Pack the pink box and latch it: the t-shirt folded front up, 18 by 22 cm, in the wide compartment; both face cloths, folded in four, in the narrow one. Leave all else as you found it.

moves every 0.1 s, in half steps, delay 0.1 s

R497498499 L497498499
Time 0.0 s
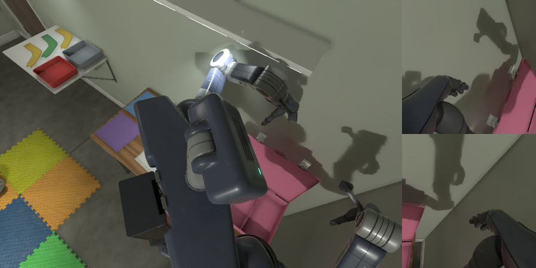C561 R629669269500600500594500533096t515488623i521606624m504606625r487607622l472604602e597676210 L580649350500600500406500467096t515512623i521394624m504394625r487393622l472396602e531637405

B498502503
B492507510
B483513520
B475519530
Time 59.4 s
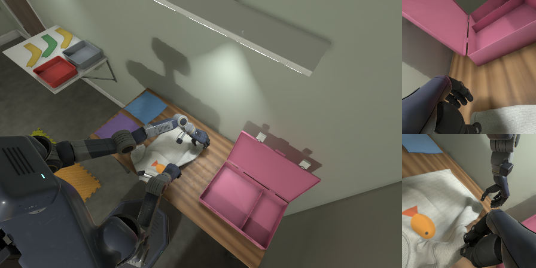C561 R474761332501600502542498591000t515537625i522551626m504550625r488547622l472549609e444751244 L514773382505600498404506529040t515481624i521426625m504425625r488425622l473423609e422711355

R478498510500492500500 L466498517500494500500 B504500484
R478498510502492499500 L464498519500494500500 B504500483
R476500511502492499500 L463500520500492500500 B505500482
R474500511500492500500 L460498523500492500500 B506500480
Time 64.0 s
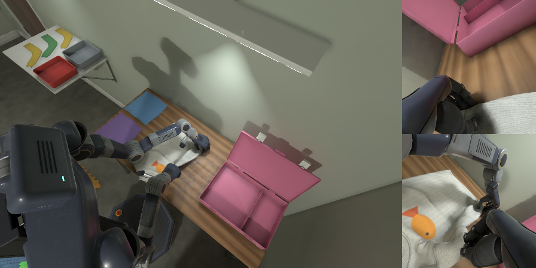C561 R473761332501600502542498591000t515537625i522551626m504551625r488547622l472549609e450752242 L517788382504600499405504532020t515471624i521436625m504435625r488436622l472434609e425740356

Lt500496500i500505500m500505500r500505500l500505500
Lt500496500i500505500m500505500r500505500l500505500
Lt500496500i500505500m500505500r500505500l500505500
Lt500495500i500506500m500505500r500505500l500505500
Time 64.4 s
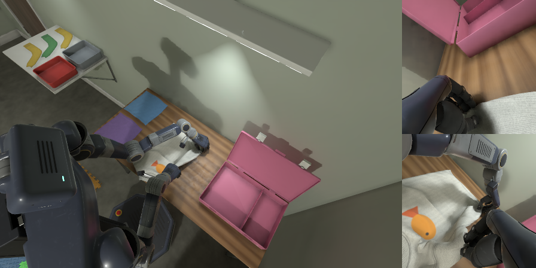C561 R473761332501600502542498591000t515537625i522551626m504551625r488547622l472549609e450752242 L517788382504600499405504532011t515468624i521442626m504441625r488442622l472440609e425740356

Lt500495500i500506500m500505500r500505500l500505500
Lt500494500i500507500m500505500r500505500l501505500
Lt500493500i500507499m500506500r500505500l501505500
Lt500493499i500506498m500506499r500505500l501505500
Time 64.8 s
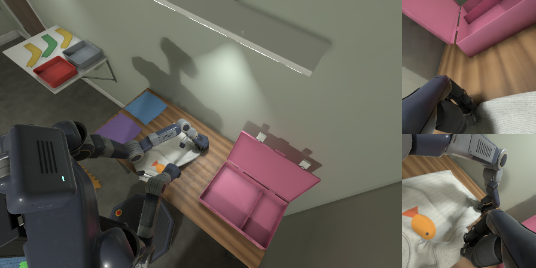C561 R473761332501600502542498591000t515537625i522551626m504551625r488547622l472549609e450752242 L517788382504600499405504532003t515464625i521447626m504446626r488448622l472446609e425740356

Lt500492499m500506499
Li499500500m500502499l500502500
Lt501491497i499502499m500503498
Lt501487495i499505498m501504497
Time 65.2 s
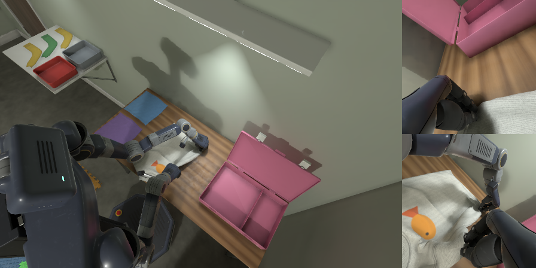C561 R473761332501600502542498591000t515537625i522551626m504551625r488547622l472549609e450752242 L517788382504600499405504532000t515461626i521451625m504449627r488453622l473451609e425740356

Lt502486495i499506497
Li499506498
Lt501488496
L499502498m500506498
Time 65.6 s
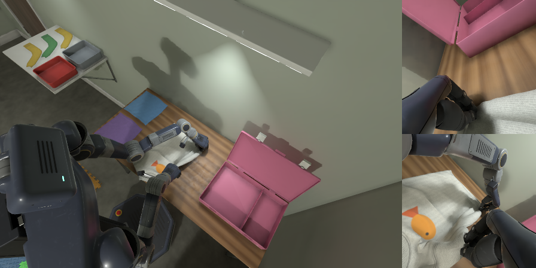C561 R473761332501600502542498591000t515537625i522551626m504551625r488547622l472549609e450752242 L517788382504600499405504532000t515459625i520452625m504448626r488453622l472451609e425740356

Li500505498
Lt502485494i500506497m500507497
L500498500t503475489i499512495m501509495
L501494502499500498500t505465482i498517492m501512494
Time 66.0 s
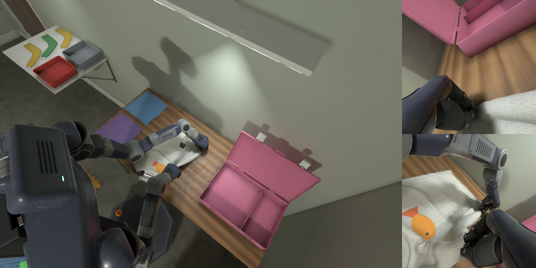C561 R473761332501600502542498591000t515537625i522551626m504551625r488547622l472549609e450752242 L518788382504600499405504532000t515458625i521453625m504449626r488453622l472451609e425740356

L501486504498500494500m501512493
L500476506497500491500
L502468510495500485500i498516492m500511494
L504466511495500481500
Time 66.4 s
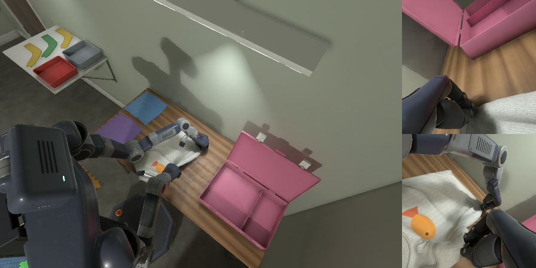C561 R473761332501600502542498591000t515537625i522551626m504551625r488547622l472549609e450752242 L518785383507600497406508532000t515453623i521455624m506450626r488453622l472451609e425740356

L502468512494500477500
L499470515490500474500
L497476516490500474500
L498482511492500479500
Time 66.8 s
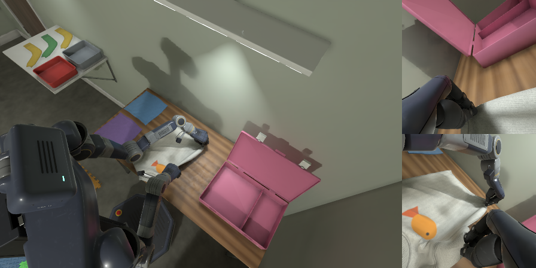C561 R473761332501600502542498591000t515537625i522551626m504551625r488547622l472549609e450752242 L519778386524597492408526531000t513453623i520455624m504450625r488453622l472451609e422741356

L496488508495500487500
L497494503497500492500
hold
L499498498
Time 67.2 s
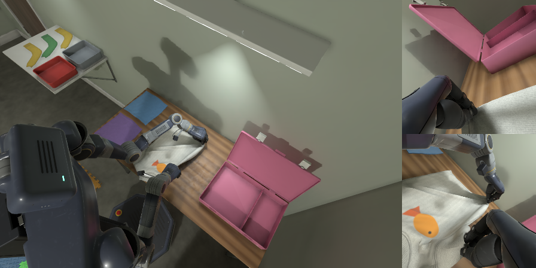C561 R473761332501600502542498591000t515537625i522551626m504551625r488547622l472549609e450752242 L519776388535593488412537530000t513453623i520455624m504450625r488453622l472451609e421742356

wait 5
L501496497
hold
L499498498
hold
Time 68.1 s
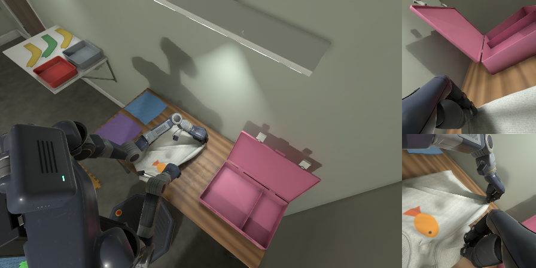C561 R473761332501600502542498591000t515537625i522551626m504551625r488547622l472549609e450752242 L519775388535593488412537529000t513453623i520455624m504450625r488453622l472451609e421742356

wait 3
R501500497 L499498498499500498500
R504502494 L501498497
R507504491500502500500 L503500497501500497500
R512506487 L505500496501500496500
R517510483500504500500 L505502496499500496500
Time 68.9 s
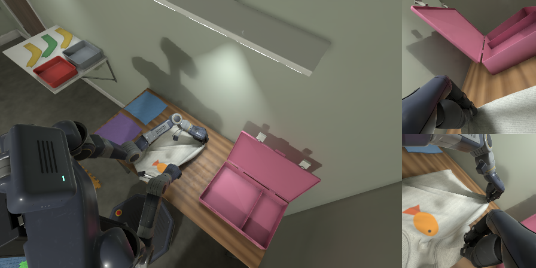C561 R474761332501600502542498591000t515537625i522551626m504551625r488547622l472549609e449752242 L520775388536592488412538529000t513453623i520455624m504450625r488453622l472451609e421742356

R520514480500504500500 L506504498498500494500
R522516479500504500500 L506504500497500492500
R522518479500504500500 L504506501497500492500
R524520478500506500500 L503508501498500494500
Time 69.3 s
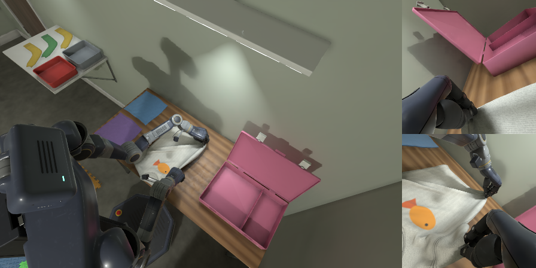C561 R479764328501600502545498589000t515537625i522551626m504551625r488547622l472549609e445751239 L522776387540591486414542529000t513453623i520455624m504450625r488453622l472451609e421742355

R523522481 L501508502498500494500
R521524482500504500500 L499510503500500494500
R517526481499506498500 L497512503
R517528481 L490516508
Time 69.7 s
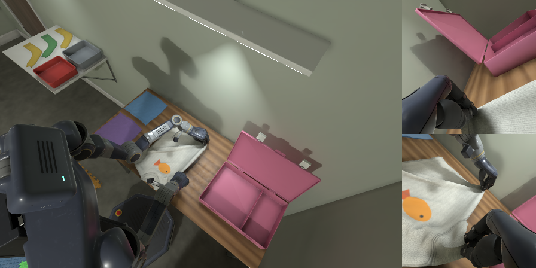C561 R484769324501600502548498588000t515537625i522551626m504551625r488547622l472549609e441750236 L522778388544588485416547528000t513453623i520455624m504450625r488453622l472451609e422742356

R517528483502504499500 L485516512
R514528486502504499500 L481518513
R510528488500504500500 L481520513
R509524488500504500500 L481518513
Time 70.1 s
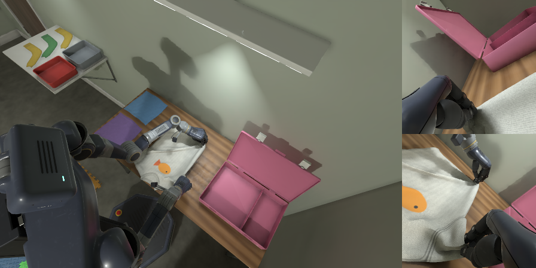C561 R488776320501600502551497586000t515537625i522551626m504551625r488547622l472549609e436749233 L520782390545588485416547528000t513452623i520455624m504450625r488453622l472451609e421742356

R507520491 L485512512
R502512495 L489506506
R501506497 L492504503
hold
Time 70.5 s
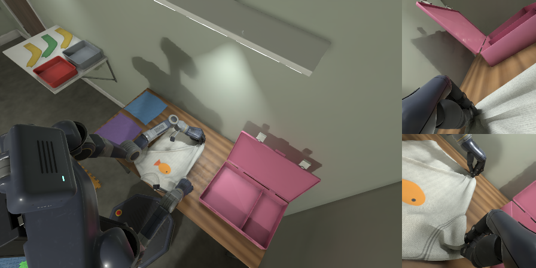C561 R490780319501600502552497585000t515537625i522551626m504551625r488547622l472549609e435749232 L517786393545588485416547528000t513452623i520455624m504450625r488453622l472451609e420742357

hold
L500498500
hold
Lt506472484m501510495l500499500
L501498497502500506500t505484491i500502498m500502497r499493501l498494501
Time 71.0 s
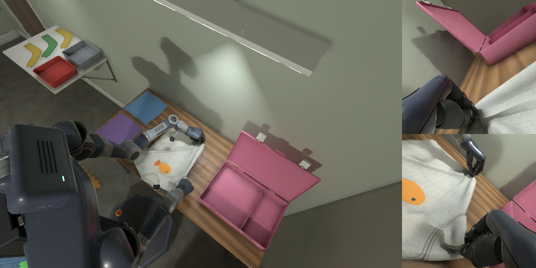C561 R490781319501600502552497585000t515537625i522551626m504551625r488547622l472549609e435749232 L516786393545588485416547528000t513452623i520455624m504450625r488453622l472451609e420742357

L504498494504500511500t503510500i501484502m500489500r499479502l497483502
L508500493507500519500t502526502i501474502m499476500r499470501l498474500
L510502492508500527500t502532503i501472501m501477500r500480499l501479499
L510502492506500523500t501526502i500481500r501492498
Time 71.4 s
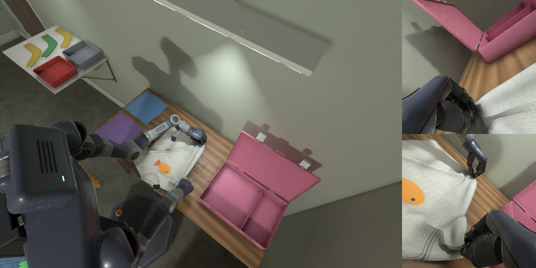C561 R490781319501600502552497585000t515537625i522551626m504551625r488547622l472549609e435749232 L517786393537592488413539530002t514459622i521443625m503440625r486435624l470436611e421741358

L506502494505500515500t500518501m501492500r501496498l502493499
L498506494503500509500t500514500
L497506497t500513500
Lt500512500i500499500
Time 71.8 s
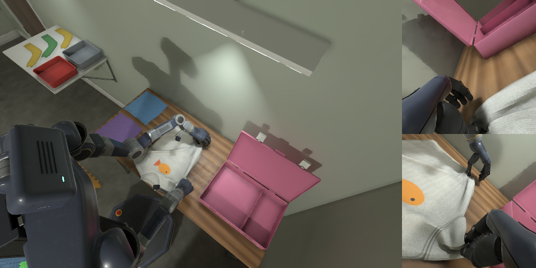C561 R490781318501600502552497585000t515537625i522551626m504551625r488547622l472549609e435749232 L519786392525596491409527531040t515479624i521424625m504424625r487425621l472423609e424739359

hold
Lt500509501
hold
hold
L495504498500500500500
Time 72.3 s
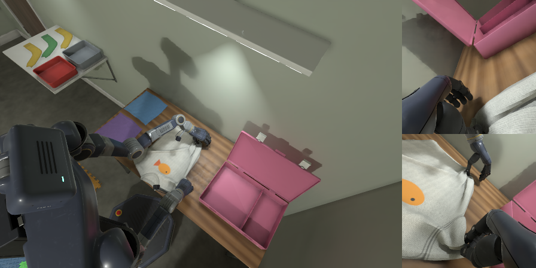C561 R490781318501600502552497585000t515537625i522551626m504551625r488547622l472549609e435749232 L519786392524597492408526531047t515485624i521423625m504423625r487423621l472421609e424739359

L497502497501500504500t500507501
L502494495503498508500
L505484492502496510500t500504501
L509474488503494514500t501501501
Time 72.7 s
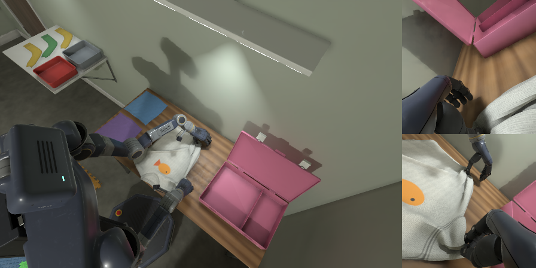C561 R490781319501600502552497585000t515537625i522551626m504551625r488547622l472549609e435749232 L519785391520598494407521530052t515490625i521423625m504423625r487423621l472421609e425739359

L512468487505494515500t500495500
L512466485505492513500t500493499
L511466483503490509500
L510472486503490508500t500496500
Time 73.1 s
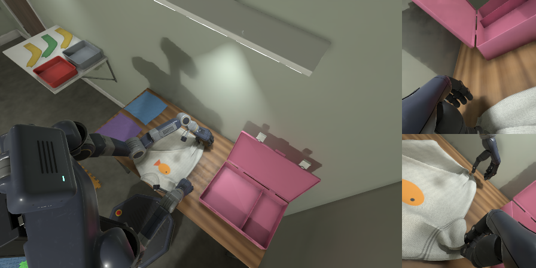C561 R490781319501600502552497585000t515537625i522551626m504551625r488547622l472549609e435749232 L522779389510599497404510525048t515486625i521423625m504423625r487423621l472421609e427738359

L507478489503494508500
L504484492501496504500t500499500
L501490496501498502500
hold
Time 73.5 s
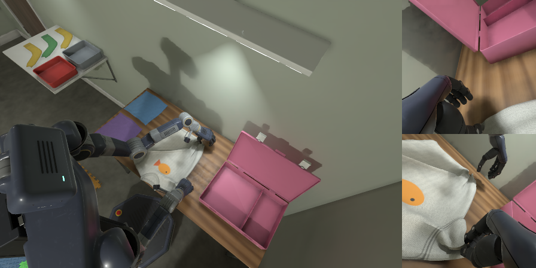C561 R490781319501600502552497585000t515537625i522551626m504551625r488547622l472549609e435749232 L523775387506600499402506520045t515483625i521423625m504423625r487423621l472421609e429737359

hold
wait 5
L497502499t500495500i500505500m500508500r500504500l500505500
L496506499m500510500
L496512499i500505500m500505500r500505500l500505500
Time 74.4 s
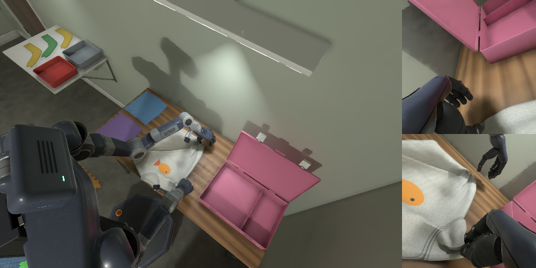C561 R490781319501600502552497585000t515537625i522551626m504551625r488547622l472549609e435749232 L523774387506600499402506521045t515483624i521423625m504423625r487423621l472421609e429737359

L495518498501500502500t500496500i500505500m500504500r500504500l500505500
L492528496t500496500i500505500r500504500
L490534497501500502500r500504500
L489536498i500501500
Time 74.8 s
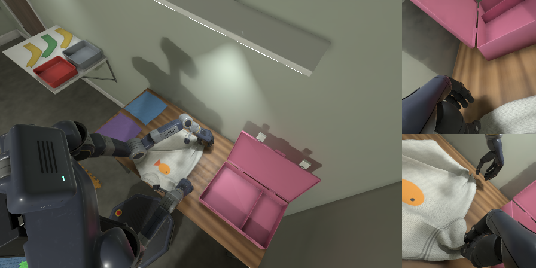C561 R490781319501600502552497585000t515537625i522551626m504551625r488547622l472549609e435749232 L522779387505600499402505521030t515477624i521431625m504432625r487429621l472429609e428737358

L490532497501500502500t500491498i500504499m500503499
L491528499t500498500i500501500m500501500
L493524498t500493498i500504499m500502499r500506500l501507500
L495516498t500503501i500498501m500498501r500500501l501501500
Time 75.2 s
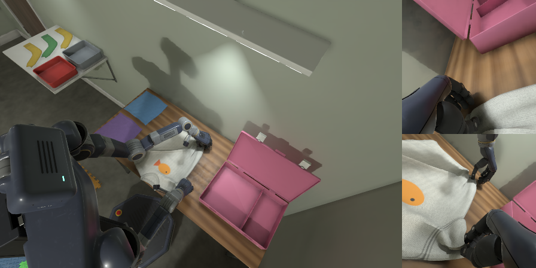C561 R490781319501600502552497585000t515537625i522551626m504551625r488547622l472549609e435749232 L520787386503600500402503521021t515470623i521434625m504434625r487432621l472429609e427739357

L495508498r500499500
Lt500505502r500497500
L497506499t500506502
hold
